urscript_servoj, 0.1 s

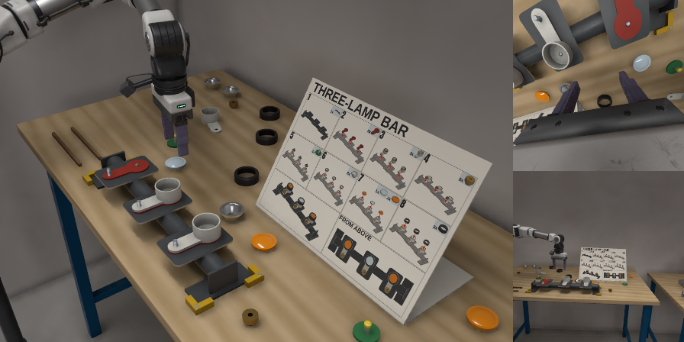R joints -7 106 93 114 77 81 83, 526 -349 140, 0 0 -100, 15 99 0, 72. Torso joints 682. Base. Camera 67 -1261 711, 50 68 -54, 80 -60 -1
servoj([-0.1176, 1.8435, 1.6147, 1.9814, 1.3353, 1.4203, 1.4524])
rq_move(88)
set_torso([0.682])
set_base([0.000, 0.000, 0.0000])

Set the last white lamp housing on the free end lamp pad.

servoj([-0.2390, 1.8467, 1.6175, 1.9913, 1.3301, 1.4161, 1.4172])
